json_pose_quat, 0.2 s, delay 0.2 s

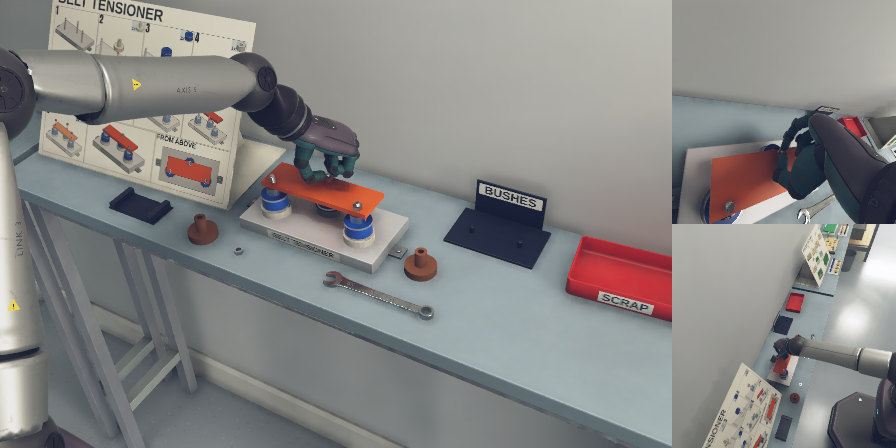R 660 0 958, -1 2 -100, 81 -58 -2, 2, tips 18 34 106, 21 58 108, 6 45 64, -10 41 57, -22 41 51. Base. Camera -100 -523 1641, 63 43 -64, 52 -85 -6
{"arm": {"position": [0.660, 0.000, 0.958], "rotation": [0.012, -0.889, -0.458, -0.001], "gripper": 0.002, "thumb": [0.018, 0.034, 0.106], "index": [0.021, 0.058, 0.108], "middle": [0.006, 0.045, 0.064], "ring": [-0.010, 0.041, 0.057], "little": [-0.022, 0.041, 0.051]}, "base": [0.000, 0.000, 0.000]}

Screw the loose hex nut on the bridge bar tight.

{"arm": {"position": [0.661, 0.004, 0.958], "rotation": [0.000, -0.999, -0.040, 0.000], "gripper": 0.000, "thumb": [0.019, 0.045, 0.101], "index": [0.021, 0.047, 0.102], "middle": [0.006, 0.045, 0.062], "ring": [-0.011, 0.042, 0.057], "little": [-0.021, 0.041, 0.052]}}
